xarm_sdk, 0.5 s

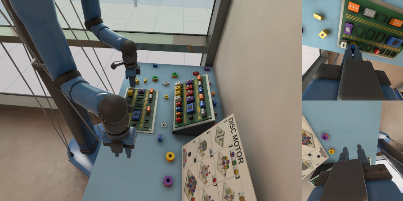R 322 -418 189, 0 0 -100, -100 1 0, 30. L 267 48 94, 1 1 -100, 7 -100 -1, 11. Base. Camera 452 -717 761, -8 69 -72, 99 10 0
right.set_servo_cartesian([322.5, -418.3, 189.1, 180.0, -0.1, -90.3])
right.set_gripper_position(271)
left.set_servo_cartesian([266.9, 48.4, 94.5, -179.7, -0.4, 4.2])
left.set_gripper_position(100)
base.move(0.0, 0.0, 0.0)

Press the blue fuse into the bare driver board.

right.set_servo_cartesian([322.5, -418.3, 189.1, 179.9, -0.2, -90.4])
left.set_servo_cartesian([260.9, -29.9, 91.7, -180.2, -0.4, 4.7])
left.set_gripper_position(0)
base.move(0.1, 0.1, 0.0)
